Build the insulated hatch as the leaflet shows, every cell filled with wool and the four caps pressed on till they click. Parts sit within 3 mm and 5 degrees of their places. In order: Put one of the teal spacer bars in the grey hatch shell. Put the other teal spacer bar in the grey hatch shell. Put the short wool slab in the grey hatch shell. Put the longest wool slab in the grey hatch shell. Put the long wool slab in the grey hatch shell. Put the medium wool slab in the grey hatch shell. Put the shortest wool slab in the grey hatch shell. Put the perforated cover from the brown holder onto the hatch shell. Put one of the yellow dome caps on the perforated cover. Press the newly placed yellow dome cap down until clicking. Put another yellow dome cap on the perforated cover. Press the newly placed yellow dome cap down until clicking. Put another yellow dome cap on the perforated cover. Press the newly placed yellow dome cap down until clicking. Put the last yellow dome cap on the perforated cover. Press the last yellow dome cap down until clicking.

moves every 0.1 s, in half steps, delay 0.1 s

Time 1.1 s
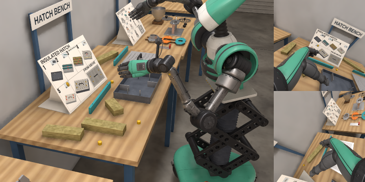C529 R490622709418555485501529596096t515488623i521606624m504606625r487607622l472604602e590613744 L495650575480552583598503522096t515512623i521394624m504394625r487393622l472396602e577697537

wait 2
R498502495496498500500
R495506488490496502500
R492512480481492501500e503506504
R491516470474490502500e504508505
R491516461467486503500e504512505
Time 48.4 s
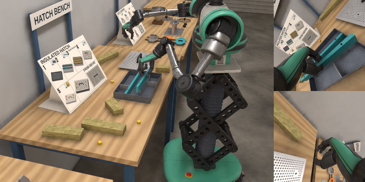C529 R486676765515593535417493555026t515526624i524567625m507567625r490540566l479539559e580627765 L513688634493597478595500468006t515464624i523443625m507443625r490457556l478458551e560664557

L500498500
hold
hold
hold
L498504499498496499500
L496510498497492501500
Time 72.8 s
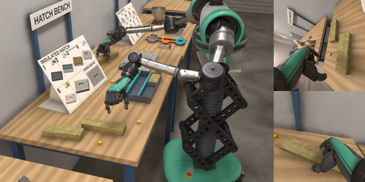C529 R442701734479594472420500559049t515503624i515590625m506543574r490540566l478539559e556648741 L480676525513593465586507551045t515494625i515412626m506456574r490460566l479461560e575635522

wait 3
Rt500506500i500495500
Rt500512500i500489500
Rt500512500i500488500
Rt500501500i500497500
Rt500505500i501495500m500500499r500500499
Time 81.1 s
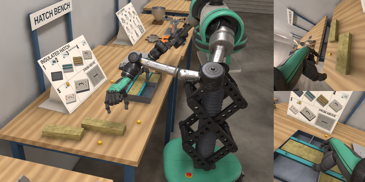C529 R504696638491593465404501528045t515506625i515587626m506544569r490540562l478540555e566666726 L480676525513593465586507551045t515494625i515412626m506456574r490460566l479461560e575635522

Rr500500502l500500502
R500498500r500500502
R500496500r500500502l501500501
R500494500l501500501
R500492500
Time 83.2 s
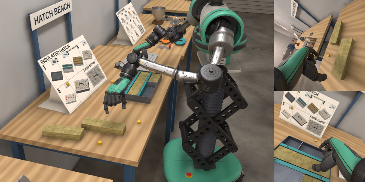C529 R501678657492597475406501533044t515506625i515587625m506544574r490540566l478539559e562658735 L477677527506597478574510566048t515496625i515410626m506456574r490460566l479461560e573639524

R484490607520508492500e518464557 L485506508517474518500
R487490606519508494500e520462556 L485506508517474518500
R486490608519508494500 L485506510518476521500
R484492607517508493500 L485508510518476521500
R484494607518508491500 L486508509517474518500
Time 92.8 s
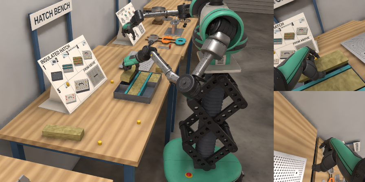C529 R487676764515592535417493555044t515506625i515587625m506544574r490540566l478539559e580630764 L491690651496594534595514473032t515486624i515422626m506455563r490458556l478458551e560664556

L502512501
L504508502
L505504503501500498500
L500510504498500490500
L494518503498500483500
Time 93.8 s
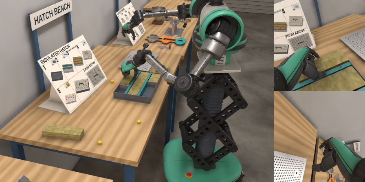C529 R487676764515592535417493555044t515506625i515587625m506544574r490540566l478539559e580630764 L490698651510594534596500473032t515486624i515422626m506455563r490458556l478458551e558664559

hold
Lt501477496i503522495r500499500
hold
hold
Lt500488499i500511499
Lt500499500i499500500
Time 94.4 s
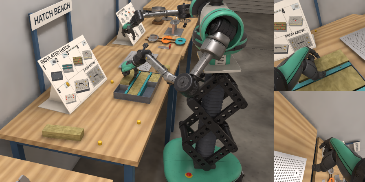C529 R487676764515592535417493555044t515506625i515587625m506544574r490540566l478539559e580630764 L490697651510594534596500473032t515486624i516422625m506455563r490457556l478458551e558664559

Lt500501500i500499500r500501500
Lt500501500i500499500
Lt500502500i500499500
Lt500503500i500498500
Lt500508500i500493500m500501504r500501503l500501503
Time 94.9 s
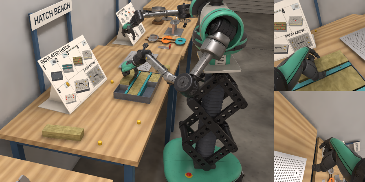C529 R487676764515592535417493555044t515506625i515587625m506544574r490540566l478539559e580630764 L490697651510594534596500473036t515488624i515419626m506455563r490458556l478458551e558664559

Lt500507500i500494500m500502507r500501504
Lt500503500m500502507r500503504l501502506
Lm500500506r500501506l501501503
Lm500499504l500500503
Lm500499503l500500502
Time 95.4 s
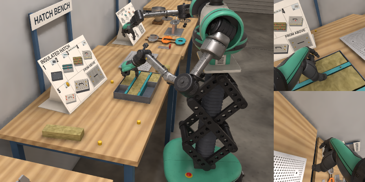C529 R487676764515592535417493555044t515506625i515587625m506544574r490540566l478539559e580630764 L490698651510594534596500473044t515494625i515413626m506457572r490460563l478460557e558664559

Lr500500502
L500498500
L500494500r500500501l501500501
L500490500
L501480498
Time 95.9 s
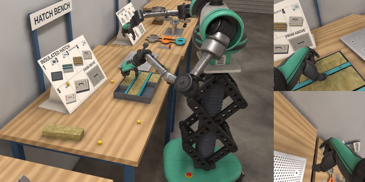C529 R487676764515592535417493555044t515506625i515587625m506544574r490540566l478539559e580630764 L490697651509594534596500473045t515494625i515413626m506456574r490460566l479460559e558664559

L501462498l500501501
L500446500e482484495
L500440500e480482496
L502454501e485486499
L500476500
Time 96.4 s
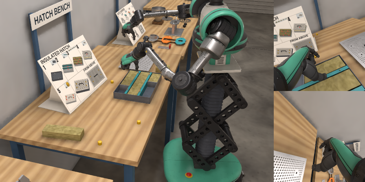C529 R487676764515592535417493555044t515506625i515587625m506544574r490540566l478539559e580630764 L490685651509594534596500473045t515494625i515413626m506456574r490460566l479461560e554661558

L500494500
hold
hold
hold
L492496477502490501500t500502500i500497500
L484494453502478501500
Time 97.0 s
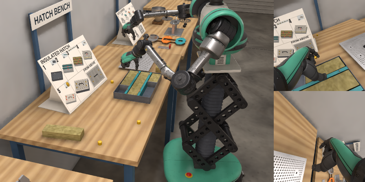C529 R487676764515592535417493555044t515506625i515587625m506544574r490540566l478539559e580630764 L490684650508594534597500475045t515495625i515412626m506456574r490460566l479461560e554660557

L476492431502468501500
L472490420500464500500
L469490413500460500500
L469492413500460500500
L471492414502460501500
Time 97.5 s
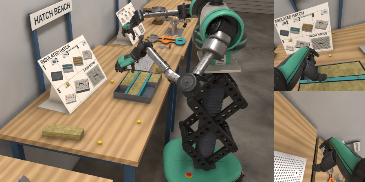C529 R487676764515592535417493555044t515506625i515587625m506544574r490540566l478539559e580630764 L482682630496593536600501507048t514496625i515410626m506456574r490460566l479461560e560660549

L471492414502460501500e515490472
L470494416500460500500
L468494415500460500500
L468496415500460500500
L468496415500460500500
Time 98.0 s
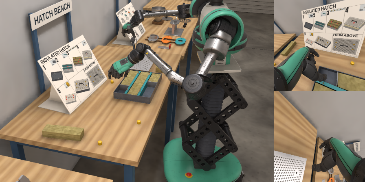C529 R487676764515592535417493555044t515506625i515587625m506544574r490540566l478539559e580630764 L473680607483593533591501542048t514496625i515410626m506456574r490460566l479461560e564658544

L470496416500460500500
L470498416499460502500
L470498416499460502500e497492492
L469498418502460501500
L469498418502460501500
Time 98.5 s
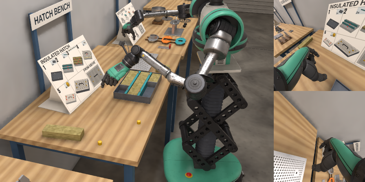C529 R487676764515592535417493555044t515506625i515587625m506544574r490540566l478539559e580630764 L465679585472592526570501571048t514496625i515410626m506456574r490460566l479461560e564657542

L469502418500460500500
L469502418500460500500
L469502418500460500500
L468502420499460502500e477492508
L469504418499458502500e474488511
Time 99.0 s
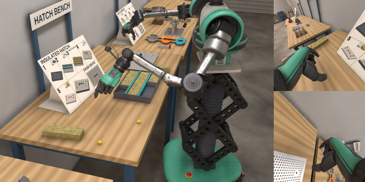C529 R487676764515592535417493555044t515506625i515587625m506544574r490540566l478539559e580630764 L457680563464592515540501592048t514496625i515410626m506456574r490460566l479461560e560656544

L469504418502458501500
L467504417502460501500
L468506420500460500500
L467506421499460502500
R500500500 L471504430499466502500
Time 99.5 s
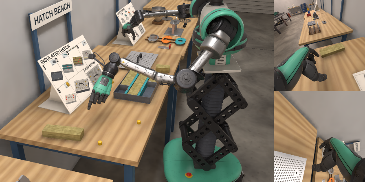C529 R487676764515592535417493555044t515506625i515587625m506544574r490540566l478539559e580630764 L448682542461592502505500600048t514496625i515410626m506456574r490460566l479461560e551652550

L477504445499472502500
L487502468500484500500
hold
L501498498
hold
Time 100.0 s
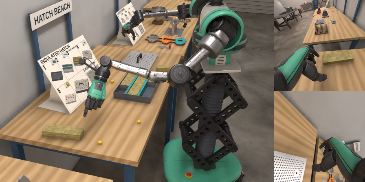C529 R487676764515592535417493555044t515506625i515587625m506544574r490540566l478539559e580630764 L445682534460592497492500600048t514496625i515410626m506456574r490460566l479461560e547649552

hold
hold
B500502498
B499509494
B497520488
B496531481
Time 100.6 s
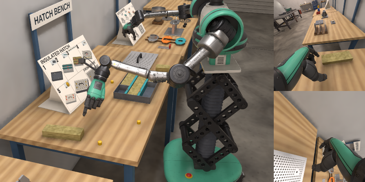C529 R489677763516593534418493557044t515506625i515587625m506544574r490540566l478539559e583630761 L443682534460592497494500600048t514496625i515410626m506456574r490460566l479461560e546649550

B495540475
B494546471
B494551468
B494554466
B493555466
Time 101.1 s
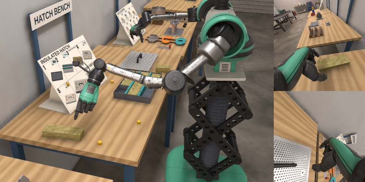C529 R504676750519592533424493565044t515506625i515587625m506544574r490540566l478539559e597630738 L435682526460592502504500600048t514496625i515410626m506456574r490460566l479461560e538649532

B493553468
B494549470
B495542474
B496533479
B497523485
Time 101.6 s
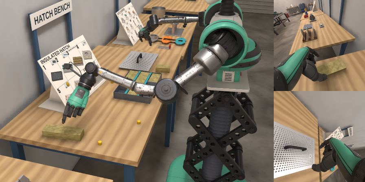C529 R517675735523592531431492572044t515506625i515587625m506544574r490540566l478539559e608630715 L426682520461592506514500599048t514496625i515410626m506456574r490460566l479461560e529649516

B498513492
hold
hold
hold
hold
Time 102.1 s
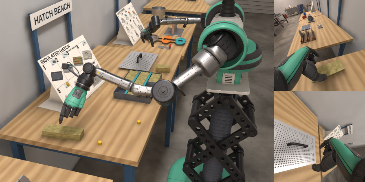C529 R519676734523592530432493573044t515506625i515587625m506544574r490540566l478539559e610630712 L424682520461592506516500599048t514496625i515410626m506456574r490460566l479461560e527649514

hold
L497516505
L493532512500502500500
L493542512
L497540505
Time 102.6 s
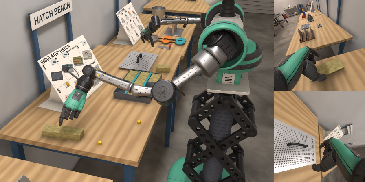C529 R519676734523592531432493573044t515506625i515587625m506544574r490540566l478539559e610630712 L423688521461592507517500599048t514496625i515410626m506456574r490460566l479461560e527650516

L500526500
hold
hold
L502500501
hold
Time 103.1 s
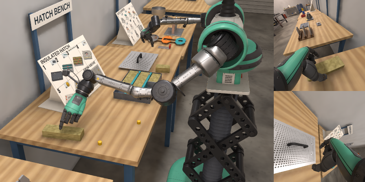C529 R519676734523592531432493573044t515506625i515587625m506544574r490540566l478539559e610630712 L423691521461592507516500599048t514496625i515410626m506456574r490460566l479461560e528651517

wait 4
L501498498
hold
hold
hold
L497516501
L492532503
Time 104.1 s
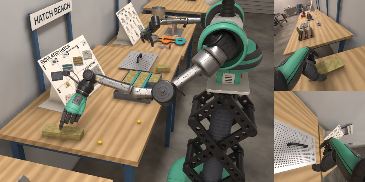C529 R519676734523592531432493573044t515506625i515587625m506544574r490540566l478539559e610630712 L423691521461592507516500599048t514496625i515410626m506456574r490460566l479461560e528651517

L492542503
L492540503499500502500
L493536501
L495528502
L497516501
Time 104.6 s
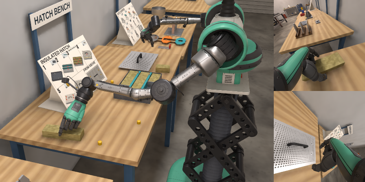C529 R519676734523592531432493573044t515506625i515587625m506544574r490540566l478539559e610630712 L421701522461592506517500599048t514496625i515410626m506456574r490460566l479461560e527652521

hold
L500500500
hold
Lt500498500i500502500
Lt500493500i500508500
Lt500489500i500511500
Lt500489500i500511500
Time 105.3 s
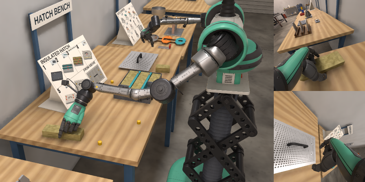C529 R519676734523592531432493573044t515506625i515587625m506544574r490540566l478539559e610630712 L421703522460592506517500599041t514492625i515415626m506456574r490460566l479461560e527652522

Lt500491500i500505500
Lt501499500
Lt501491499i501512499m500500498r500499498l500499498
Lt501483497i502520496m500500497r500500497l501500497
L500496500t501480497i502521496m500500497r500500497l501499497
L500484500t502477496i503523495m500500497r500500497l501499497
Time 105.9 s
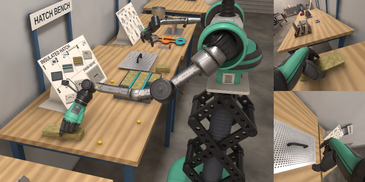C529 R519676734523592531432493573044t515506625i515587625m506544574r490540566l478539559e610630712 L421703522460592506517500599032t515487624i515422625m506456571r490460563l479461557e527652522

L500466500t502476496m500500497r500500497
L500444500m500500497r500500497l500500498
L501428498m500500497r500500497l500500498
L501426498
L500438500m500500497r500499497l500499498e490482488
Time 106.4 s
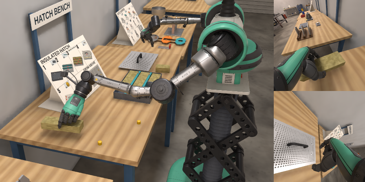C529 R519676734523592531432493573044t515506625i515587625m506544574r490540566l478539559e610630712 L421689522460592506517500599032t515486625i516422625m506456566r490460559l479460554e526650519

L500464500
L500486500
Lm500499498r499499499l500499499
hold
hold
L519496519500510500500r500498499
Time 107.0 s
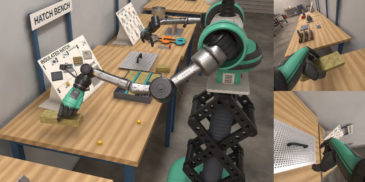C529 R519676734523592531432493573044t515506625i515587625m506544574r490540566l478539559e610630712 L421684522460592506516500599032t515486625i516422625m506455563r490458556l478458551e526648518

L541492538500520500500
L561490555500530500500
L572488565500534500500
L578488571500538500500e545526454
L578488571501540498500e541518456
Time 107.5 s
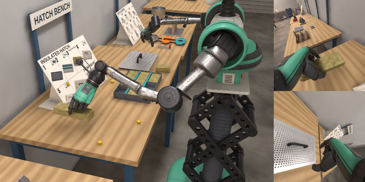C529 R519676734523592531432493573044t515506625i515587625m506544574r490540566l478539559e610630712 L436682536463591516541501591032t515486625i516422625m506455563r490457556l478458551e536656508

L577490572501540498500e538514461
L577490572501540498500e535510469
L577490572501540498500e530508473
L577490572501540498500e526506477
L576494574502540496500e521506482
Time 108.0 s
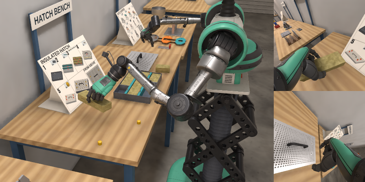C529 R519676734523592531432493573044t515506625i515587625m506544574r490540566l478539559e610630712 L456679556471592528570500571032t515486625i516422625m506455563r490457556l478458551e544659500

L576496574502540496500e519504485
L574496573504540497500e516504491
L574496575505540496500e512506495
L575500576503540495500e509508500
L574500575503538495500e506508506
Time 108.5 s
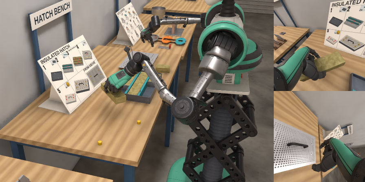C529 R519676734523592531432493573044t515506625i515587625m506544574r490540566l478539559e610630712 L476679575486592537590496543032t515486625i516422625m506455563r490457556l478458551e548660498

L574502575503538495500e504508509
L574504575504538493500e501510512
L572506574504540493500
L571506576504540493500
L571506576504538493500
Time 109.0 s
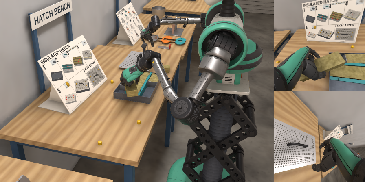C529 R519676734523592531432493573044t515506625i515587625m506544574r490540566l478539559e610630712 L496680595505591541599490509032t515486625i516422625m506455563r490457556l478458551e548663502

L573506577504538493500
L571506576504538493500
L568510572504536493500
L554524556504528493500
L537532537503520495500
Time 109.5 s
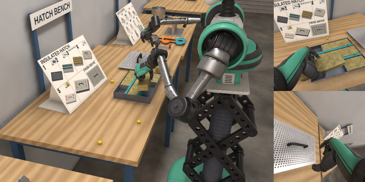C529 R519676734523592531432493573044t515506625i515587625m506544574r490540566l478539559e610630712 L514683614523589539596484478032t515486625i516422625m506455563r490457556l478458551e547667511

L517524518
L506510506t503476496i501522496
hold
hold
hold
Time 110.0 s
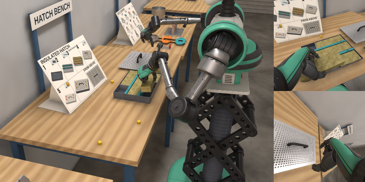C529 R519676734523592531432493573044t515506625i515587625m506544574r490540566l478539559e610630712 L516687616526588539595483474032t516486625i514422625m506455563r490457556l478458551e548668512

L497508501502504501500
L497516501503506504500
L498520499e502496488
L500518500
L500516500t500477495
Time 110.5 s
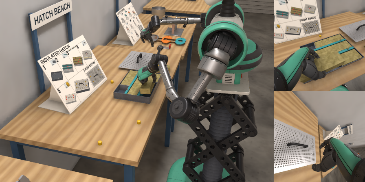C529 R519676734523592531432493573044t515506625i515587625m506544574r490540566l478539559e610630712 L516690616526588539595485471032t516486625i514422625m506455563r490457556l478458551e549668510

L500512500
L496508498
L494504494
L498510495502500510500
L506518497503500520500
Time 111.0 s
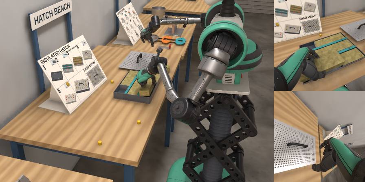C529 R519676734523592531432493573044t515506625i515587625m506544574r490540566l478539559e610630712 L515693616524589540595488471032t515486624i514422625m506455563r490457556l478458551e550668509

L512524499500500521500
L511522501497500519500
L505514503i504523495
hold
L500500500
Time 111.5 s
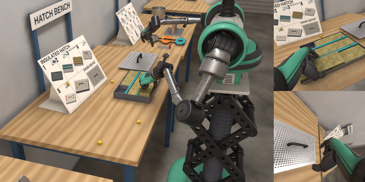C529 R519676734523592531432493573044t515506625i515587625m506544574r490540566l478539559e610630712 L516698616513591539596499471032t515486624i515422626m506455563r490457556l478458551e554669508

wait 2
Lt500489499i501512499
Lt500501500i500501500
Li500499500
Lt500501500i500499500
Lt500501500i500498500
Lt500502500i500498500
